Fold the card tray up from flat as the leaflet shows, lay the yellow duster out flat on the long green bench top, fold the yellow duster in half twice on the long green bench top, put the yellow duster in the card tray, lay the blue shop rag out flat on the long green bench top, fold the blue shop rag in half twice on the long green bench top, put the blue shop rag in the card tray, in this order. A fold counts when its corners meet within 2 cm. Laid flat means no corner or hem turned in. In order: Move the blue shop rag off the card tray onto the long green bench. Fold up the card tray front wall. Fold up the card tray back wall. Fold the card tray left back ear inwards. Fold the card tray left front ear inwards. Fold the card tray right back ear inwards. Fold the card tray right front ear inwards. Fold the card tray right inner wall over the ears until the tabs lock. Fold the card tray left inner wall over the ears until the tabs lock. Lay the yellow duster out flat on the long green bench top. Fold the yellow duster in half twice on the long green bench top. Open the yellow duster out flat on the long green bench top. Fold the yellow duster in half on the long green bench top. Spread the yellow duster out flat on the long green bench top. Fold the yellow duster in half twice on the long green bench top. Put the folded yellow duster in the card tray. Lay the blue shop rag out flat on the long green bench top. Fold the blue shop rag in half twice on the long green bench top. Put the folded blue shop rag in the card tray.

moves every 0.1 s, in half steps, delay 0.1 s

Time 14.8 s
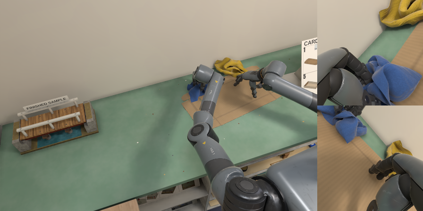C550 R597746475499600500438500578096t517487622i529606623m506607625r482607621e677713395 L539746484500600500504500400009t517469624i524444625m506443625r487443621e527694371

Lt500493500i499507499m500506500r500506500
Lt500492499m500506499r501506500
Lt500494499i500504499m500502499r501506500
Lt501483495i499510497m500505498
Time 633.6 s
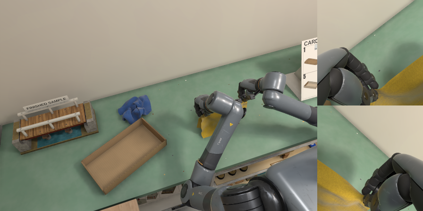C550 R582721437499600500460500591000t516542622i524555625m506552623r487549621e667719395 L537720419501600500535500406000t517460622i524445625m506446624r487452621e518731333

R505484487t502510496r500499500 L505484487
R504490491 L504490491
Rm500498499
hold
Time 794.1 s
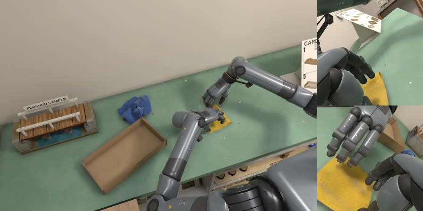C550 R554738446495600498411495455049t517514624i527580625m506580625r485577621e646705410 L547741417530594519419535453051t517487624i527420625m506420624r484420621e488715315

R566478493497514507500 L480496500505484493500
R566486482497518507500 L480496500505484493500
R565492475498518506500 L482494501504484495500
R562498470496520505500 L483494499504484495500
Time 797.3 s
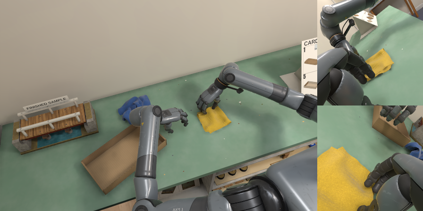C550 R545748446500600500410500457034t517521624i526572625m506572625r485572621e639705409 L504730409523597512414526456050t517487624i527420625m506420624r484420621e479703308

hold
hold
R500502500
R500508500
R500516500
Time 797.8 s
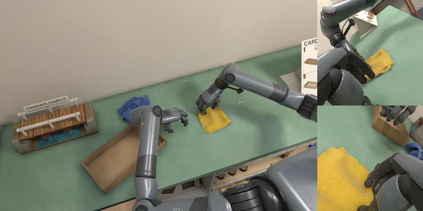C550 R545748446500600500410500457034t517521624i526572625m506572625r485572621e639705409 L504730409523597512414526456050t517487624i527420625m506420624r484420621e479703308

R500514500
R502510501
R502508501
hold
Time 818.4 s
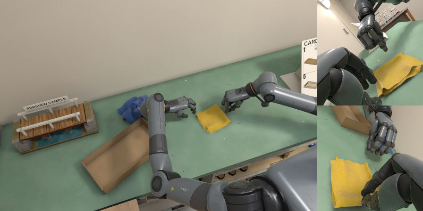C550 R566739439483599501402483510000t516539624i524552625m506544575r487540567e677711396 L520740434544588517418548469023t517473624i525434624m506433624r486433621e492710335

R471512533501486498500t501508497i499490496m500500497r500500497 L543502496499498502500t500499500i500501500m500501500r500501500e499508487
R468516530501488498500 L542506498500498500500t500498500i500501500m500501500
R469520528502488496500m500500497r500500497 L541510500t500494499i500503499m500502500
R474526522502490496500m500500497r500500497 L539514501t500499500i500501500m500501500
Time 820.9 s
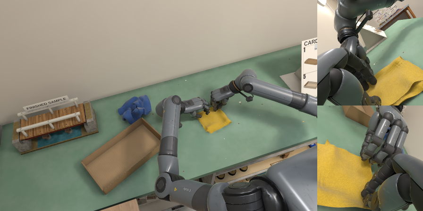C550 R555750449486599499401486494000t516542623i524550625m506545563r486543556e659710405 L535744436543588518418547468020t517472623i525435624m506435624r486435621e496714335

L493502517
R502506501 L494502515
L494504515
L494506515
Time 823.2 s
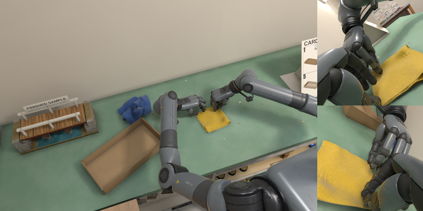C550 R555750449486599499401486494000t516542623i524550625m506545563r486543556e660710405 L532747443543588518418547467020t517472623i525435624m506435624r486435621e499712342

L498506506
L498506504
hold
Lt499503501
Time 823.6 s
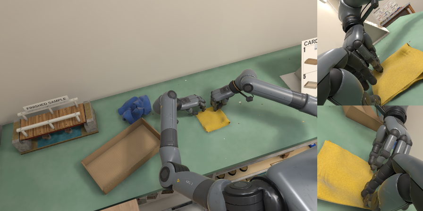C550 R555750449486599499401486494000t515542623i524550625m506545563r486543556e660710405 L532748444543589518418547467018t517469623i525435624m506435624r486435621e500712343

L499506502
R500508500
Lt499504501
Lt499505501
hold
Lt499506501
R504500502 L501502498t499513501i501494500m500494500r499494500
R507490499500502500500 L500494496t499519501i501490500m500490500r499490500
R513478495499506502500 L496484490499498502500t499520501
R520466489499508502500 L493476480498498504500t499517500
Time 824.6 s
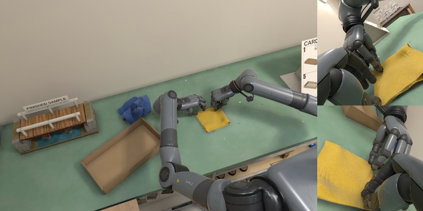C550 R555749449486599499401486495000t515541623i524550625m506545563r486543556e661710404 L532747444543589518418547467029t517475623i526430624m506430624r485430621e499712343

R527464481501510503500 L494472474498496504500
R533468477501514503500 L494474472498496504500t500498499
R536476471498514504500 L494480467498496504500t501492500
R535482469498514504500 L495486465498496504500t501491500
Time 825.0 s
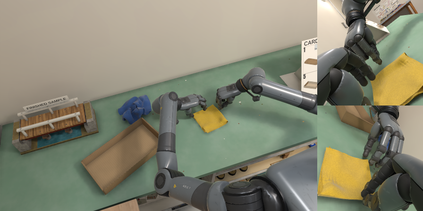C550 R561742445485599500401485503000t515541623i524550625m506545563r486543556e669710402 L531742439540590518417544465049t516491624i526425624m506425624r485425621e495712337

R531488463499514502500 L496492462497496503500
R528492459500512500500 L497496460496496505500
R526494459500512500500 L498500462498496506500
R521496461500510500500 L499502467498496504500
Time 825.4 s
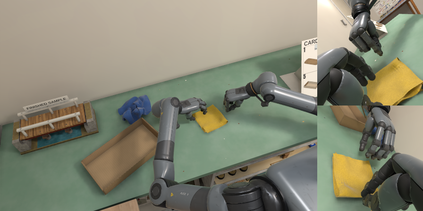C550 R568739438483599502402483513000t515541623i524550625m506545563r486543556e679711396 L530740431536592517417540461041t517482624i526425624m506425624r485425621e491713328

R516498468500508500500 L501502472498496504500
R512498477500506500500 L502502479
R508498486 L501502487497498501500
L500500496
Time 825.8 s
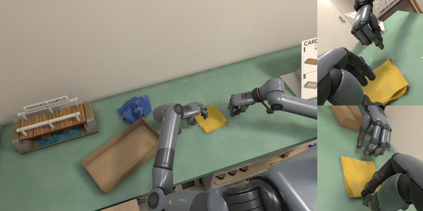C550 R572738430483598503403482519000t515541623i524550625m506545563r486543556e684712391 L530740424533593517417537458040t517482624i526425624m506425624r485425621e489714321

hold
R500502500
hold
hold
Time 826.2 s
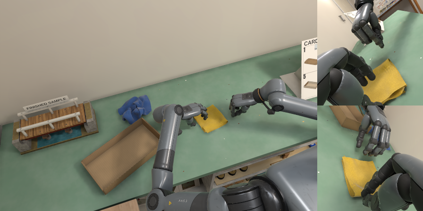C550 R572738430483598503403483520000t515541623i524550625m506545563r486543556e684712390 L530740424533593517417537458040t517482624i526425624m506425624r485425621e489714320

hold
L501500498
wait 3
R508498501500504500500 L507500503498500506500t500501500i500498500m500498500r500498500
R516494502500508500500 L516500509495500513500
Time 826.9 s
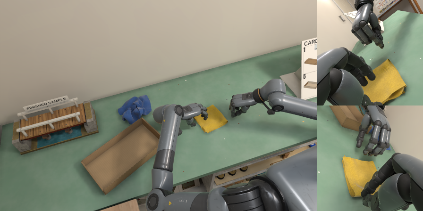C550 R572738430483598503404483520000t515541623i524550625m506545563r486543556e684712390 L530740424532593517417536457040t517482624i526425624m506425624r485425621e489714320

R526492504500510500500 L527502513492500518500
R533490505500512500500 L534504516489500521500t500501500
R534488506500512500500 L536506517487500525500
R533490505499512497500 L532508516487500525500
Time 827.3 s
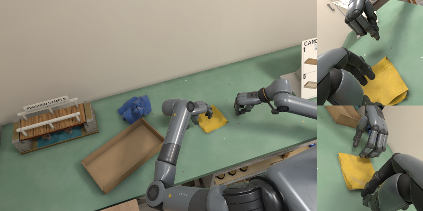C550 R578736431483598504406482528000t515541623i524550625m506545563r486543556e688711387 L535741427519598510413521455043t517483624i526423624m506423624r485423621e489711326

R530490506501512498500 L529516514488500523500
R526492504500510500500 L527522513490500520500
R521492502500508500500 L520522508494500515500
R514494502500506500500 L513516505496500509500
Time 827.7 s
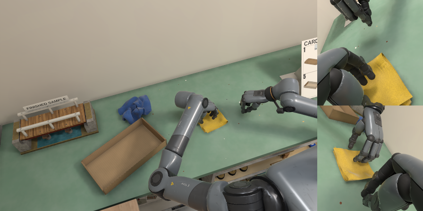C550 R584734432484599506408483535000t515541623i524550625m506545563r486543556e693710384 L541745429503600501411503455044t517483624i526423624m506423624r485423621e491708335

R506498500 L506508502498500506500
hold
hold
hold
L500502500
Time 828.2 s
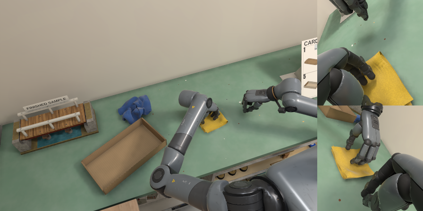C550 R586734432484599506409483537000t515541623i524550625m506545563r486543556e695709383 L542747430499600500411499455044t517483624i526423624m506423624r485423621e492708338

L500510500
L500518500
L500520500
L500516500
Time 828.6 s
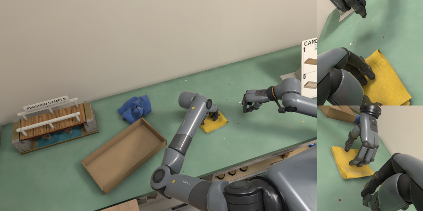C550 R586734432484599506409483537000t515541623i524550625m506545563r486543556e695709383 L542749430499600499411499454044t517483624i526423624m506423624r485423621e493709337

L501514498
hold
L498510499
Lt500499500
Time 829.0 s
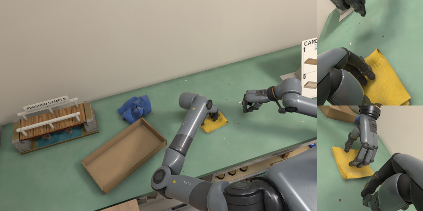C550 R586733432484599506409483537000t515541623i524550625m506545563r486543556e695709383 L542749430499600500411499454044t517484623i526424624m506424624r485423621e493709337

Li500499501m500499501
hold
Li500499501
hold
Lt500497500i500503500m500503500r500503500
Lt500495500i499506500m500505500r500505500
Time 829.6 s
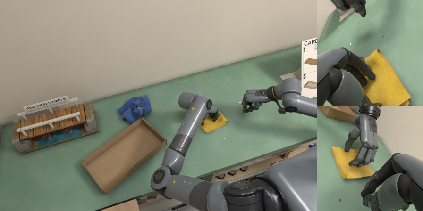C550 R586733432484599506409483537000t515541623i524550625m506545563r486543556e695709383 L542749430500600500411500454044t517484623i526424625m506423625r485423621e493709337

L500508500i499506500m500505500
Lt500495500i499506500m500505500r500505500
Lt500496500i499507500m500505500r500505500
Lt500496500i499507499m500506500r500505500
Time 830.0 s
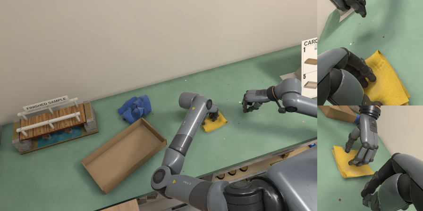C550 R586734432484599506409483537000t515541623i524550625m506545563r486543556e695709383 L542749430500600500411500454035t516480624i526429625m506429625r485429621e493709337

Lt500495500i499508499m500506500r500505500
Li499507499m500506500r500505500
Lt501494500m500506500r500505500
Lt501494500i500505500m500506500r500505500
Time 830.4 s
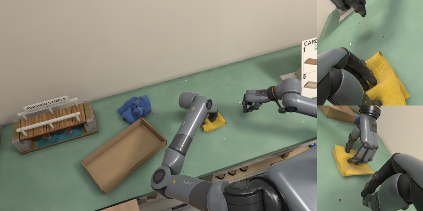C550 R586733432484599506409483537000t515541623i524550625m506545563r486543556e695709383 L542749430499600500411499454025t516478624i525437625m506436625r486435621e493709337

Lt501493500i500504500m500506500r500505500
Lt500498500i500505500m500506500r500505500
Li500505500m500506500r500505500
Li500505500m500506499r500505500
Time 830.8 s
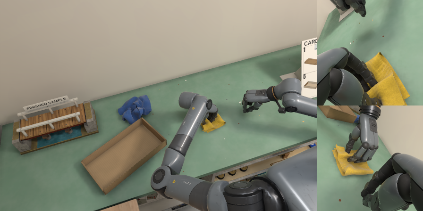C550 R586733432484599506409483537000t515541623i524550625m506545563r486543556e695709383 L542749430499600500411499454017t516476624i525441625m506443625r486441621e493709337

Li499506500m500506500r500505500
L499508497i499506500m500506500r500505500
Li499507499m500505500r500505500
Lt501494499m500501499r501506500
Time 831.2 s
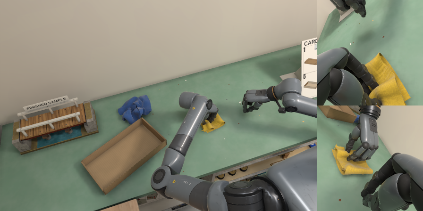C550 R586734432484599506409483537000t515541623i524550625m506545563r486543556e695709383 L542749430499600500411499454013t516477624i524446626m506449625r487447621e493709337

Lt501487498i500506498m500503498
L498508499t502481496i499508497m500504498
Lt502478495i499510496m500506498
hold
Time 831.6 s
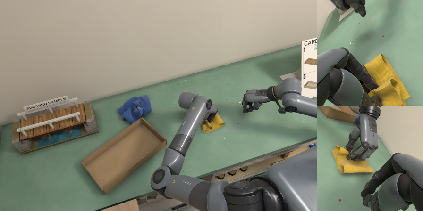C550 R586733432484599506409483537000t515541623i524550625m506545563r486543556e695709383 L542749430499600500411499454002t517469623i524451624m506451625r487452621e493709337

Lt501485496i499508497m500505498
hold
Lt502484495i499509496m500505497
hold
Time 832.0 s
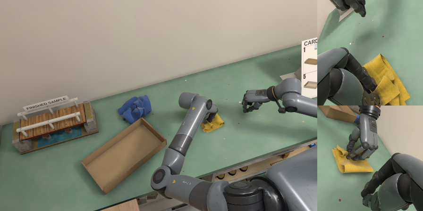C550 R586733432484599506409483537000t515541623i524550625m506545563r486543556e695709383 L542749430499600500411499454000t517468623i524452624m506452625r487452621e493709337

Li499509496
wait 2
Lt501492498i500501500m500497500r499493501
Lt500506500i502481503m500484501r499484501
Lt500516501i502477501m500474501r498475500
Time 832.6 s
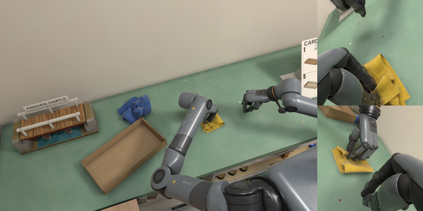C550 R586734432484599506409483537000t515541623i524550625m506545563r486543556e695709383 L542749430499600500411499454000t517467623i524450625m506450625r487449622e493709337

Lt500519501i503472499m500476500
Lt500516500i503473496m500483499r499489499
Lt500507500i502477496m500490499r499492499
Lt500504500i502484497m500493500
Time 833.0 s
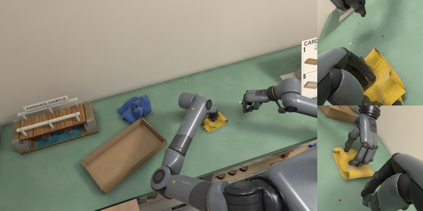C550 R586734432484599506409483537000t515541623i524550625m506545563r486543556e695709383 L542750430500600500411500454044t517485624i526423623m506425624r485427621e493709337

Li501493499m500494501
Li500504502m500495501r500498500
Lt500501500i499509503
L500506500t500494500i499506503m500499501r500502500
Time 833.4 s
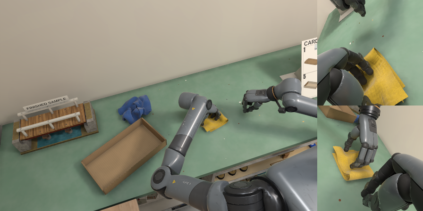C550 R586734432484599506409483537000t515541623i524550625m506545563r486543556e695709383 L542750430499600500411499454051t517486624i527415623m506422624r485422621e493709337

Lt500488499i500506501m500502501
Lt501482498i499508500m500504500
Li499508499m500504499r500502500
Lt500493499m500504500r500504500
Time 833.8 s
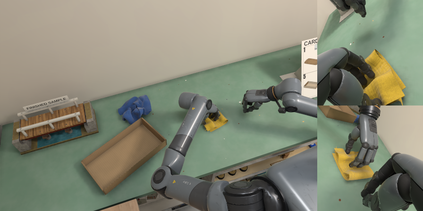C550 R586734432484599506409483537000t515541623i524550625m506545563r486543556e695709383 L542749430500600500411500455034t517473623i526422625m506424624r485424621e493709337

Lt500499500m500504500r500505500
L499508497t500502500i500502500r500505500
Lt500503501
Lt500503501r500502500
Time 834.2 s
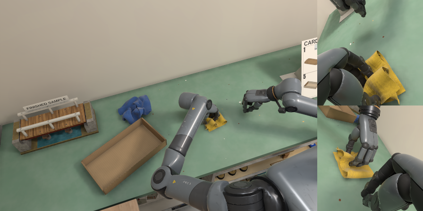C550 R586734432484599506409483537000t515541623i524550625m506545563r486543556e695709383 L542750430500600500411500454028t517471622i526425624m506428624r485430621e493709337

L496508498t500503501
Lt500503501r500501500
Lm500500501
Lt500503501i500500501
Lr500501500
hold
Li500501500m500501500
Lr500501500
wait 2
Lt500502500r500499500
Lt500506500i500499500m500497500r500495501
Lt500510500i500496500m500493500r499490501
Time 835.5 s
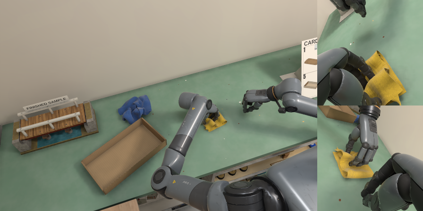C550 R586734432484599506409483537000t515541623i524550625m506545563r486543556e695709383 L542749430500600500411500454031t517474623i526425625m506428624r486432621e493709337

L494508498t500511500i500496500m500492500r499489500
L493508497t500510500i500495500m500492500
Lt500508500m500494500
L495508496t500504500i500497500
